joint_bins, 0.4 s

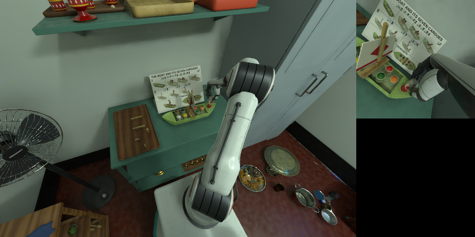R joints 43 35 86 30 49 -91, 637 -372 144, 0 1 -100, 99 13 0, 24, tips 21 41 177, 33 88 178, 9 85 178, -14 61 80, -31 60 72. Torso joints 505. Base. Camera 14 127 788, 61 -23 -76, -35 -94 0

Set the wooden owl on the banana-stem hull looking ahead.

128 129 129 130 126 127 18 128 128 128 128 128 128 128 128 128 128 128 128 128 128 128 128 128 128 128
